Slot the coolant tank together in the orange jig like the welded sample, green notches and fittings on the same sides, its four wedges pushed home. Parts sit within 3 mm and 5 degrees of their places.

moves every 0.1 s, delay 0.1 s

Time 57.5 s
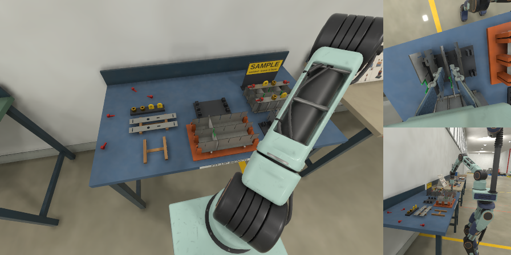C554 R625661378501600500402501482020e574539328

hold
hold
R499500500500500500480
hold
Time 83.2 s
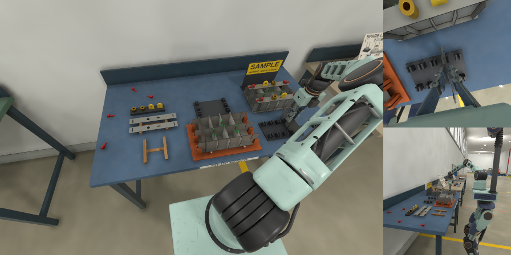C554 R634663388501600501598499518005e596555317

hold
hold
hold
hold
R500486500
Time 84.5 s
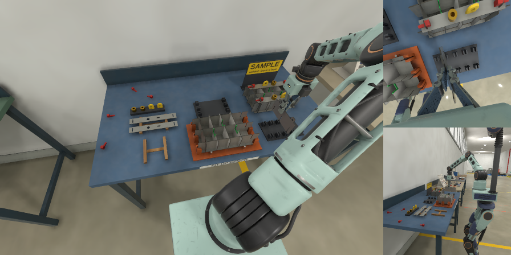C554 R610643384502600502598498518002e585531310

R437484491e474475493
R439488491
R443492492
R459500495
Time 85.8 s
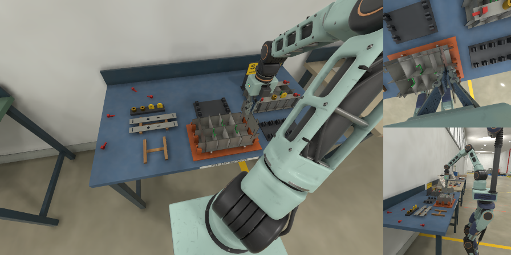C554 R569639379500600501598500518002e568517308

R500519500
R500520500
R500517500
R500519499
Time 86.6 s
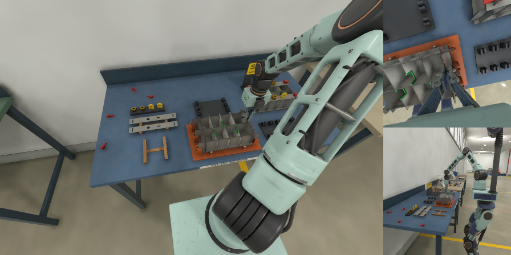C554 R569656379500600500598500518002e571525316

hold
hold
R500501500500500501510
hold
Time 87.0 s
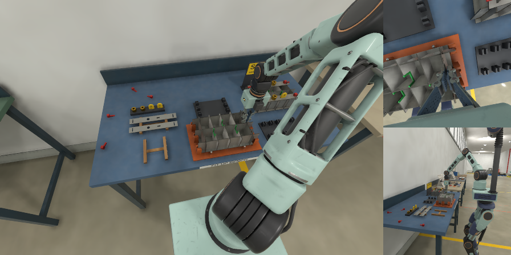C554 R570658379500600500598500518002e572526317

hold
R499500500
R499498500
R500487500
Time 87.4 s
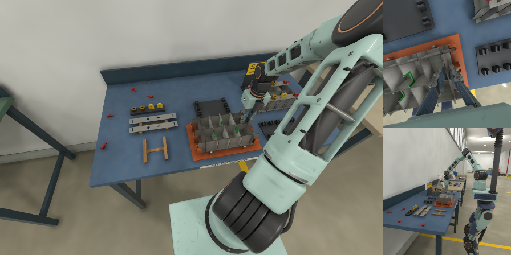C554 R570658379499600500598501518016e573526317

R499475500
R493466500500497499500
R483465500500493500530
R464478501500486500500
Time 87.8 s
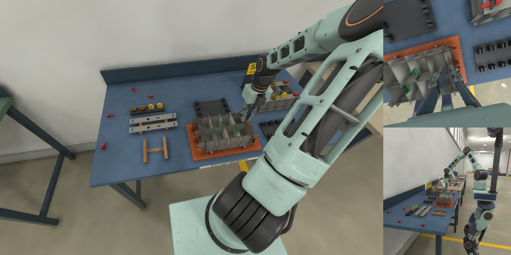C554 R568648379499600501598500520016e569521312

R446493502500479500500
R436500503500475500500e484499512
R437500503500475500500e485502514
R437500502500475500500e483503516
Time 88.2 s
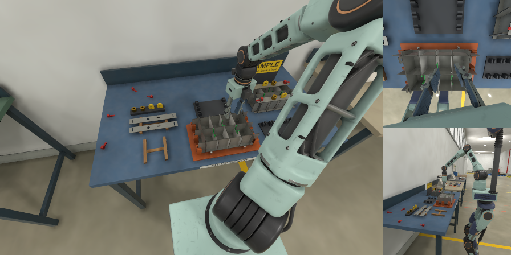C554 R544643380500600501586500551046e561518314

R435501502500474500500e482505518
R436500503500475500500
R437501503500475501500
R439506503500476501500
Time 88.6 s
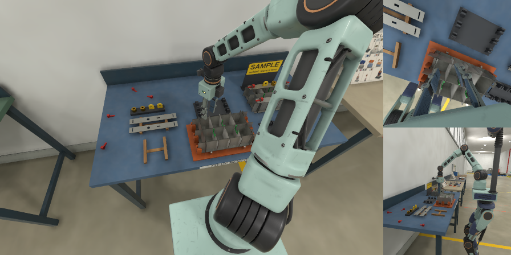C554 R519643381500600501564499577046e554520321

R439512502500476500500
R441519502501477501500
R441525502501477501500e474528530
R445528503501478500500
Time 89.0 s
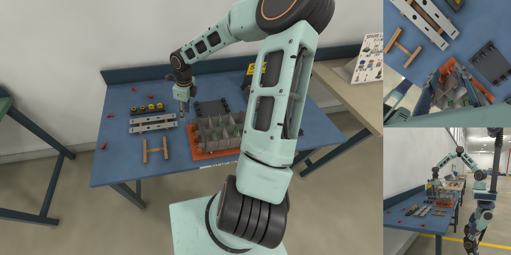C554 R491648383500600500532500595046e543527332

R444529503500478500500
R444527502501478501500
R450524502501480501500
R461519502501485501500
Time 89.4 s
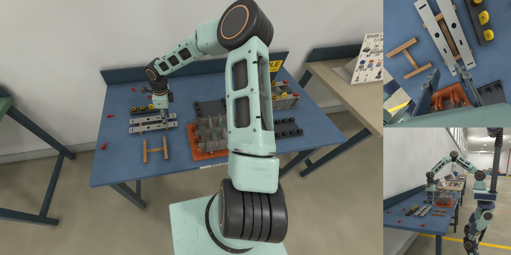C554 R467660384500600500499500600046e528541344

R476513502501491501500
R489506501501495501500
hold
hold
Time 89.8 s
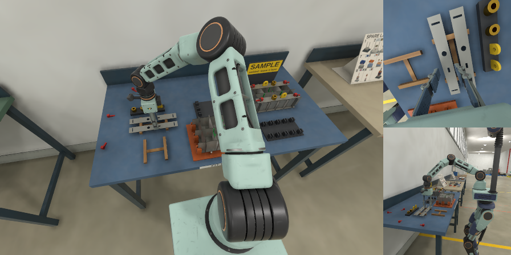C554 R455666384500600500482500598046e519549348

hold
hold
hold
R501507501
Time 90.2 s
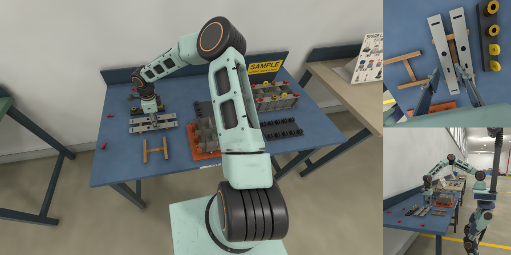C554 R455666385500600501482499598046e520549348

R501514502
R500516502e499512505
R500513500e500510504
R501508499
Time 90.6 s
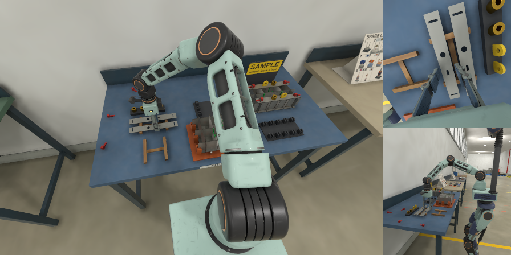C554 R455672385500600501482499598046e519552349

hold
R500500500
R500500500500501500460
R500500500500501500460
R500500500500500500460
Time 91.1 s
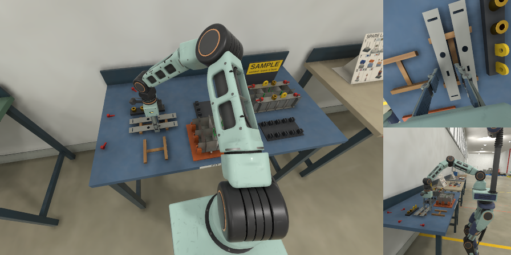C554 R455673385500600501483499599046e519553350

R500500500500500500460
hold
hold
hold
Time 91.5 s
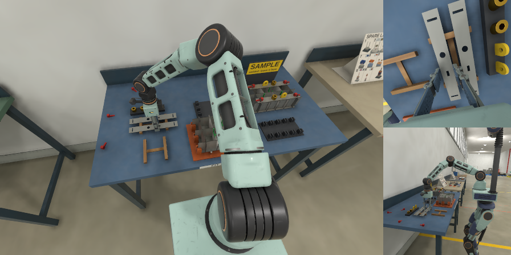C554 R455673385500600501483499599035e519553350

hold
R501488500
R504475499
R515463496
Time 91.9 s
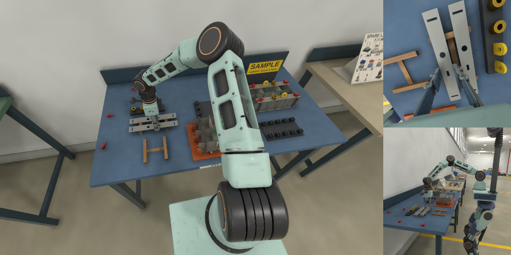C554 R456670385500600501483499599035e520552349

R527458492
R537455489
R542459487e538467477
R549467486
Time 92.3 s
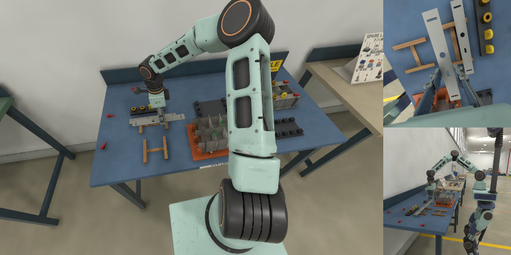C554 R468652381499600502483498599035e530537342

R554478484
R557488483
R557494483
R558497483e534485472
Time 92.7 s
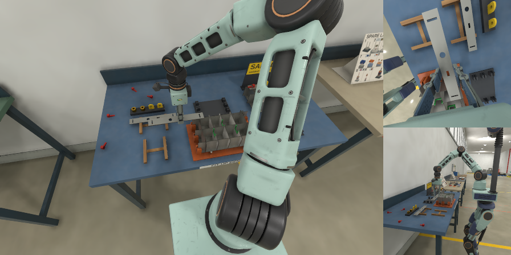C554 R492643374499600502483498599035e547525329

R559497482
R559499482
R559500482
R559501482
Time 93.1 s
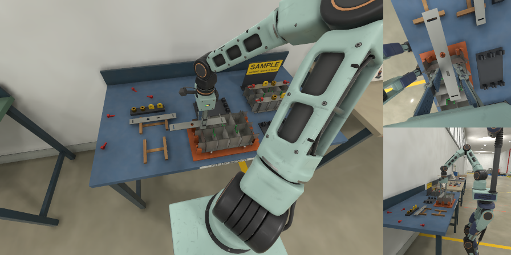C554 R517643366499600501483498599035e561518315

R558501483e525495469
R553502484
R549503486
R533507490500499499500
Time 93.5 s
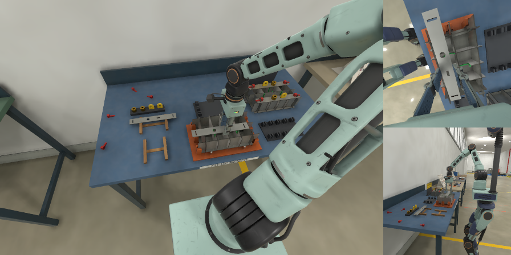C554 R542644359500600501483499599035e571516301

R518510494
R507508498
hold
hold
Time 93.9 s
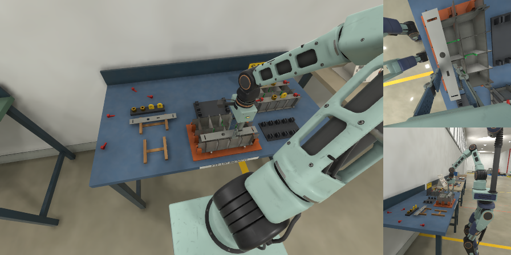C554 R549648356500600501482499598035e575516298

hold
hold
R500501500
R500503500
R501503500
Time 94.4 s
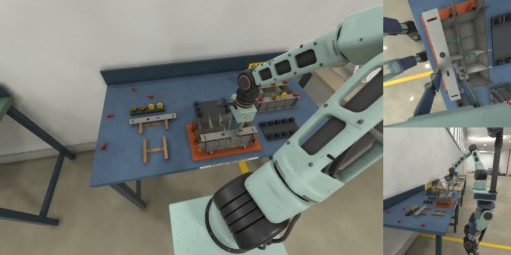C554 R549648356501600501482499598035e575517298

R501503500
R500503500500501500500
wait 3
R500502500
hold
R500501500
hold
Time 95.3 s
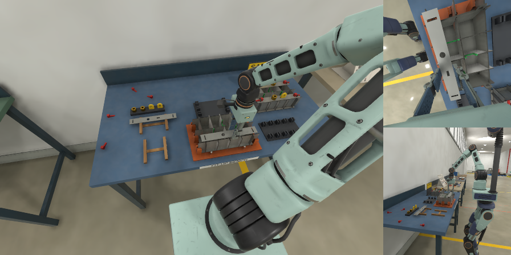C554 R550648357500600501482499598035e575517299

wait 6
R500502499
hold
R500503500
hold
hold
hold
R500502499
hold
R500501499
hold
R499501499
hold
R500501500
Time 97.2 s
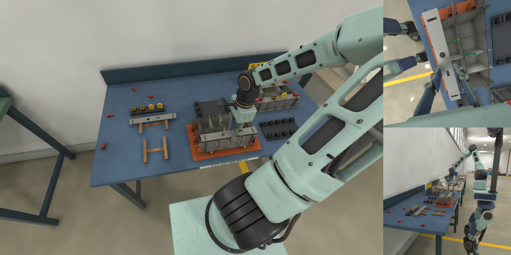C554 R549648356500600501482499598035e575517299

R501501500
hold
R501501500
R501501500
hold
R500501500
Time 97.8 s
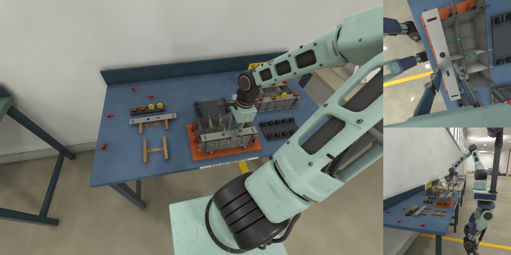C554 R550648356501600501483499598035e575517299

hold
R500502500
hold
R500503500
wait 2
R500501500
R500500500
R500499500
R501498501
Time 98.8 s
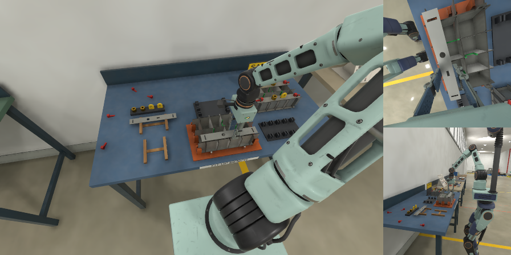C554 R550648356501600501483499598035e575516298

hold
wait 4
R499500500
R499501499
R500503499
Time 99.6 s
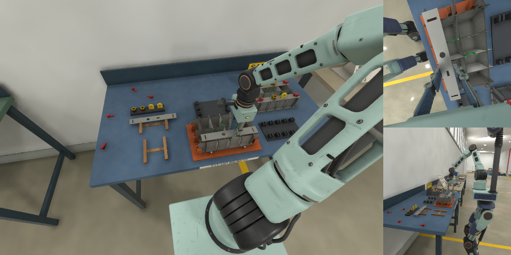C554 R550648357501600501483499598035e575516298

R500503500
hold
hold
hold
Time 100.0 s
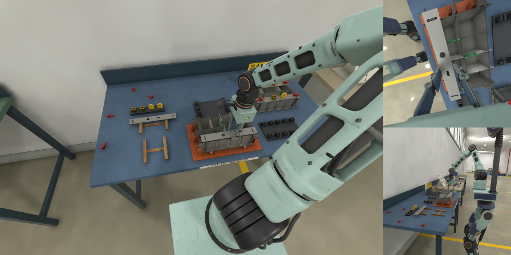C554 R550649356501600501483499598035e575517299

R500504500
R500507500
R500508500
R500506500
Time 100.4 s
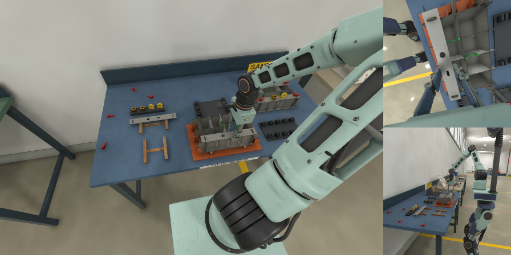C554 R550651356501600501483499599035e575518300

R500503499
R500501499
hold
hold
R500501500500500500511
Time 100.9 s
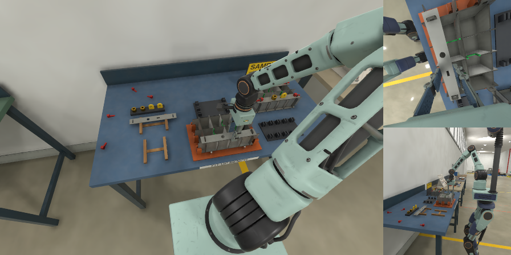C554 R550653356501600501483499598035e575518302

hold
hold
hold
R498494501
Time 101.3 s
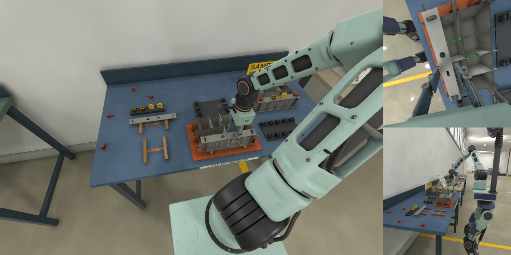C554 R550653356501600501483499598046e575519302

R495484503
R483481508e494496497
R465485516e490500513
R451490522e483503526
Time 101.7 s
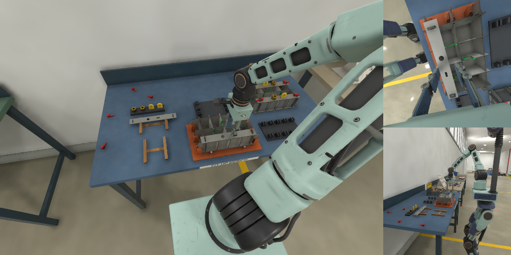C554 R544646359501600501483499598046e574516300

R446492524
R444494524
R445496524500500501500
R445501524
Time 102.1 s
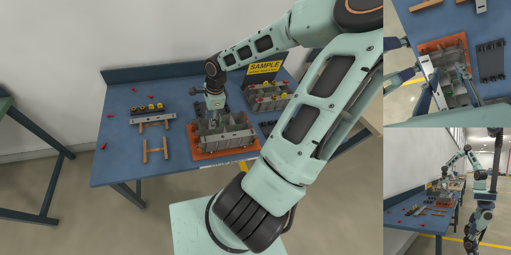C554 R521643369501600501483499598046e565519313

R446507525
R447513524
R449518523e470527536
R448522523e468530535
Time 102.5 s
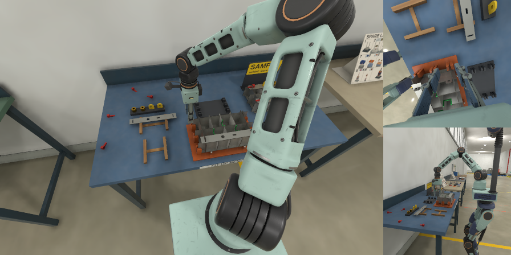C554 R497647380500600500483500598046e552527329

R448523523e465531532
R449522523e463531527
R450522523e461533523
R450522523e459534519
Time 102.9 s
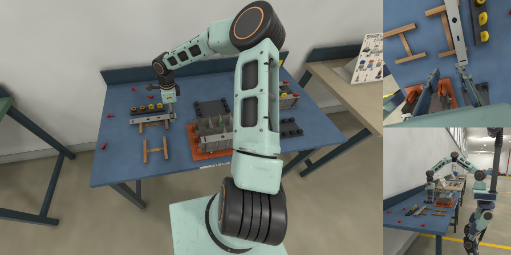C554 R474657390500600500483500599046e537541344

R453520522e461533515
R462516518e467528510
R473512513e476520505
R485507508e486512503
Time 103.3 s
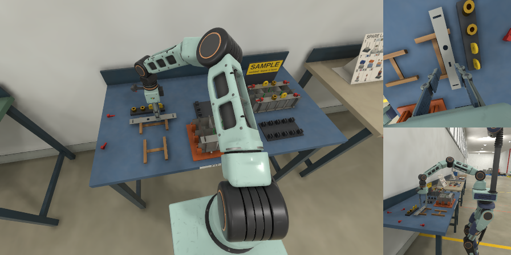C554 R455665398500600500483500599046e520556351

R495502504e496503501
Re501499500
hold
hold
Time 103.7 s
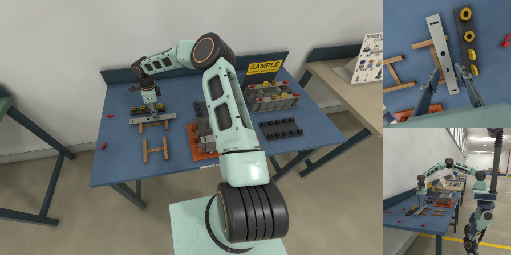C554 R453666400500600501483499599046e516559351

hold
R499507500
R499514500
R499516500
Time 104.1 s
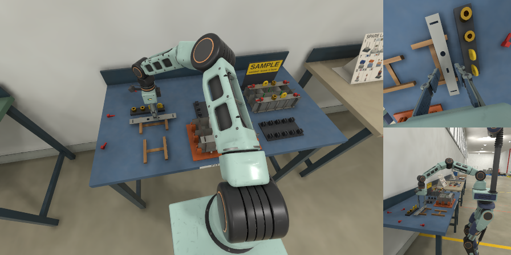C554 R453668400500600501483499599046e516559352

R500513500
R500507499
R500503500
R500500500
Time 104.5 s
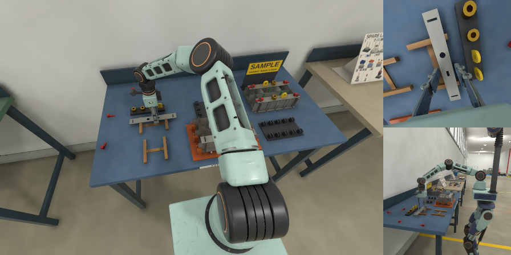C554 R453673400500600501483499599046e515562352

R500500500500500500460
R500499500500500500460
R500500500500500500460
R500500500500500500461
hold
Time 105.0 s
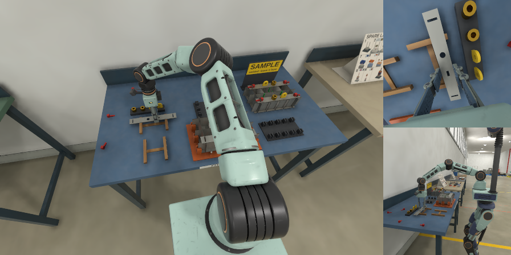C554 R453673400500600501483499599035e515562352

hold
hold
hold
R501488500500501500500
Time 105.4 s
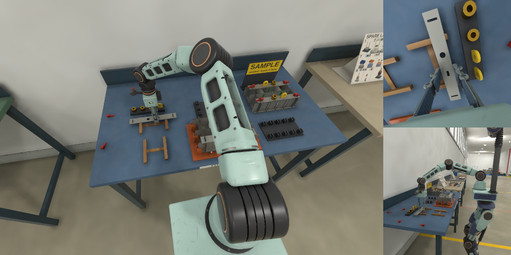C554 R453673400500600501483499599035e515562352

R505475499500506500500
R518466497500519500500e516471492
R531464494500533500500e525464489
R539465493499541500500
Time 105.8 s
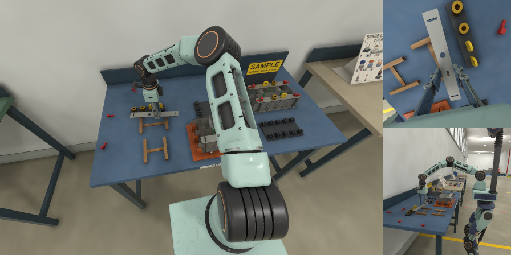C554 R458662399500600502503498600035e519555350

R541468492499544500500
R542473492499545500500
R542478492499546500500
R542484492499546500500
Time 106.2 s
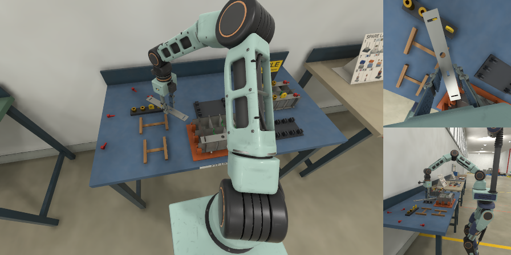C554 R476649395500600502565499576035e529537342

R541488492499544500500e515478481
R542490492499544500500
R543491492499545500500
R541493492500544500500
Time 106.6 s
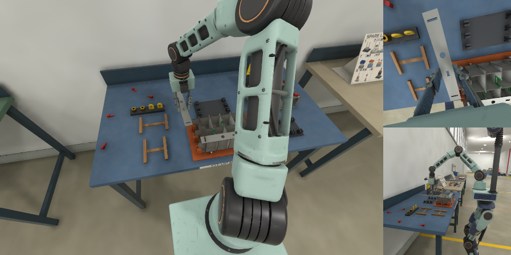C554 R494644392499600501598500518035e535526332

R542496492500546499500
R542498492500545499500
R542499493500545500500e507490487
R541500492500545500500e508492488
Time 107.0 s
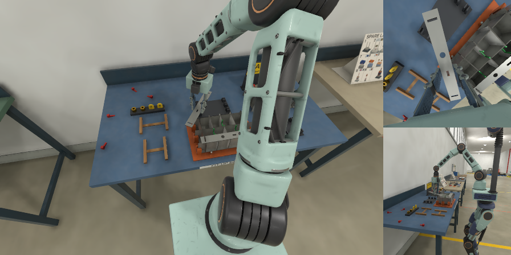C554 R512643388500600501587501451035e538519324

R541501492499544500500
R539502492500541499500
R535503494500537499500
R525507495500527499500
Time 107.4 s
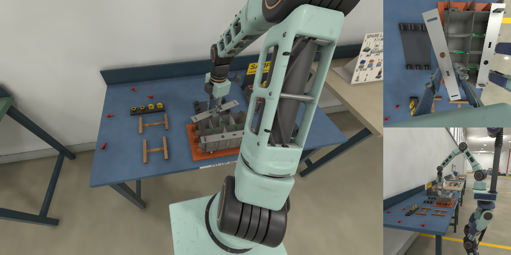C554 R530644384500600501538501408035e540515320

R514510497500515500500
R506508498500507499500
R502502500
hold
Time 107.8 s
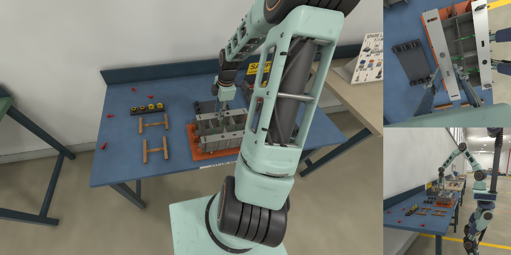C554 R536647383500600501518501402035e541516320

hold
hold
R499501500
R499502500
R500503500
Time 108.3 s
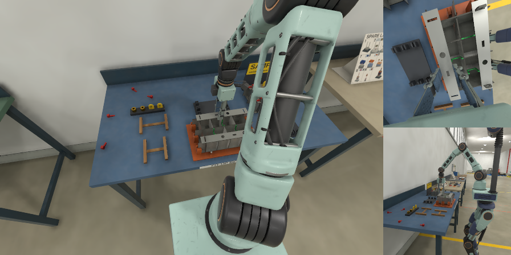C554 R535647384501600501518501402035e541516320

R500503500
hold
hold
R500500500
R500498500
